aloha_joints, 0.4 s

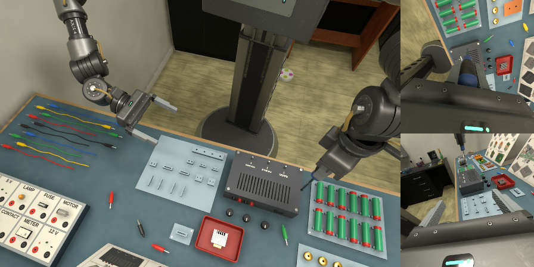R joints 80 40 -121 91 10 40 -114, 513 -85 167, -11 96 -25, 99 12 0, 110. L joints 117 46 -119 117 -73 12 51, 469 332 239, 0 0 -100, 96 -29 0, 29. Torso joints 780. Base. Camera 777 200 719, -45 -28 -85, -50 86 -2
[2.049, 0.806, -2.085, 2.044, -1.282, 0.213, 0.886, 0.27, 1.403, 0.690, -2.109, 1.596, 0.166, 0.703, -1.996, 1.00, 0.780, 0.000, 0.000, 0.000]

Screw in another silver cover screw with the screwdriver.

[2.050, 0.828, -2.074, 2.109, -1.286, 0.204, 1.229, 0.00, 1.402, 0.689, -2.109, 1.594, 0.167, 0.703, -1.997, 1.00, 0.781, 0.000, 0.000, 0.000]
